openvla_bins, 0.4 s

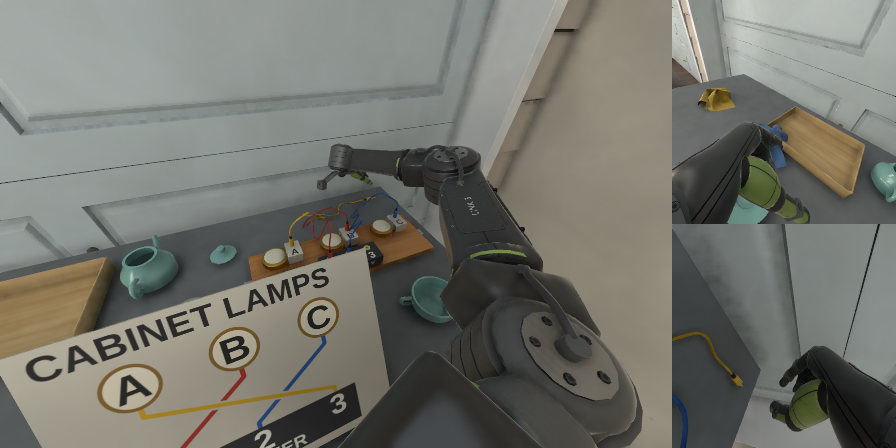R 110 -160 831, 68 39 62, -24 -68 69, 12, tips 15 28 124, 15 66 126, 6 43 74, -10 40 66, -21 39 60. L -600 222 199, 14 11 98, 98 11 -15, 64, tips 15 7 124, 15 -100 125, 6 -43 74, -10 -40 66, -21 -39 59. Base. Head -40 40. Camera 524, 0 -76 -64

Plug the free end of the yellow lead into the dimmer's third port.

140 143 175 131 131 122 30 128 128 128 128 128 128 128 128 128 128 128 128 128 128 128 128 128 128 128 128 128 170 128 128 128 128 128 128 128 128 128 128 128 128 128 128 128 128 128 128 128 128
